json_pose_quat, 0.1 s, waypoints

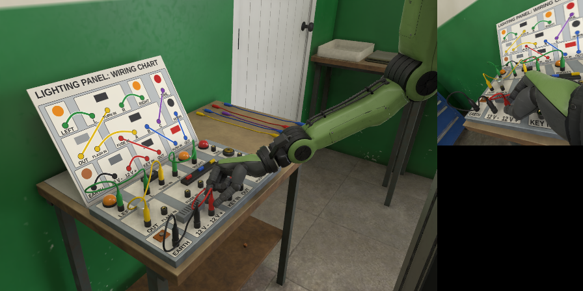R 458 -159 875, 58 53 -61, 69 -73 2, 0, tips 15 39 124, 16 59 126, 7 45 63, -10 43 55. Camera 559 436 1332, -16 -87 -47, -98 18 1
{"arm": {"position": [0.458, -0.159, 0.875], "rotation": [0.152, -0.833, -0.337, -0.412], "gripper": 0.000, "thumb": [0.015, 0.039, 0.124], "index": [0.016, 0.059, 0.126], "middle": [0.007, 0.045, 0.063], "ring": [-0.010, 0.043, 0.055]}}

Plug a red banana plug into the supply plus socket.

{"arm": {"position": [0.458, -0.159, 0.873], "rotation": [0.152, -0.834, -0.336, -0.410], "thumb": [0.016, 0.056, 0.117], "index": [0.019, 0.039, 0.118], "middle": [0.007, 0.045, 0.062]}}
